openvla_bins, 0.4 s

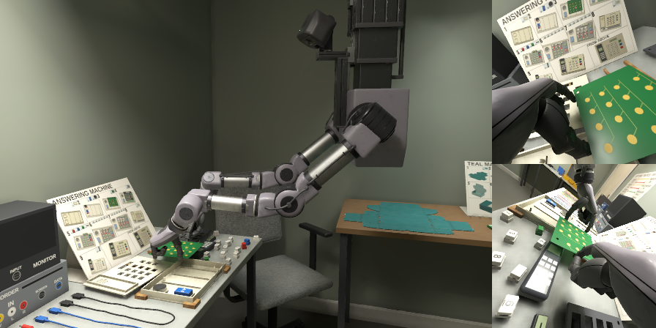R -203 296 1491, -4 100 7, -52 3 -85, 0, tips 33 78 94, 26 110 121, 5 40 64, -11 37 59, -27 36 54. L -269 318 1269, 5 94 34, 99 1 -17, 54, tips 15 0 124, 25 -93 126, 5 -44 74, -11 -40 66, -27 -38 59. Base. Camera 543, -1 -99 -14

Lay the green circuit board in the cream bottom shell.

128 128 128 128 128 128 0 128 128 128 128 128 128 128 128 128 128 128 128 128 128 128 128 128 128 128 128 128 142 128 128 128 128 128 128 128 128 128 128 128 128 128 128 128 122 140 127
